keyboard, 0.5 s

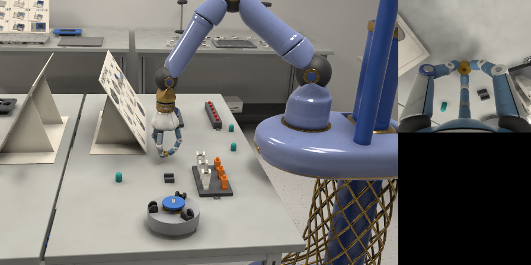R -86 672 1412, 0 100 0, 68 0 -74, 22, tips 0 -20 145, 17 9 145, -16 9 145. Base. Camera 1526, 2 39 92, 100 -4 0

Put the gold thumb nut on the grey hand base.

> d12 r73 s95 q17 x15
